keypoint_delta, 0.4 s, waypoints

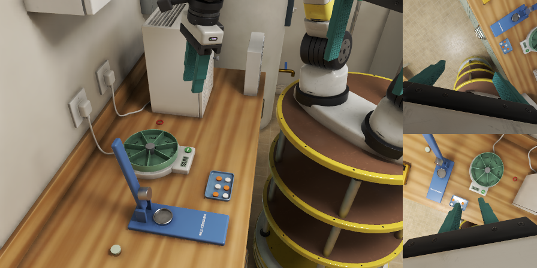R -22 406 678, -15 99 0, -40 -6 91, 40. L 242 251 457, 0 100 0, -55 0 83, 110. Camera 716, 0 64 77, 100 1 0

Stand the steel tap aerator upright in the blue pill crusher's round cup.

R468582382459493493473492498 L500500500500501499500500499
